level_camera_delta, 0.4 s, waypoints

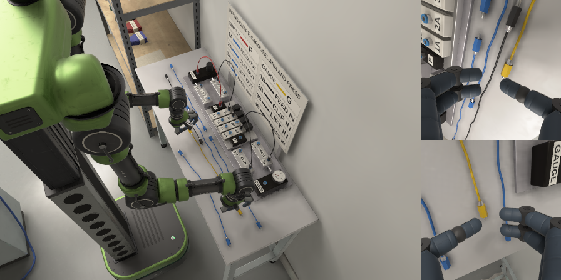R 124 1246 485, 31 94 12, 88 -33 34, 21, tips 0 -20 129, 12 19 131, -12 19 130. L -89 1247 887, 39 87 30, -67 49 -55, 21, tips 0 20 129, 12 -19 130, -12 -19 130. Base. Camera 2105, 0 84 54, 100 0 0

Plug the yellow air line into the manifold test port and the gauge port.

R502524495478494503501t500501500i500499500m500499500 L496524498498512537499t500500500i500501500m500501500 B500500500
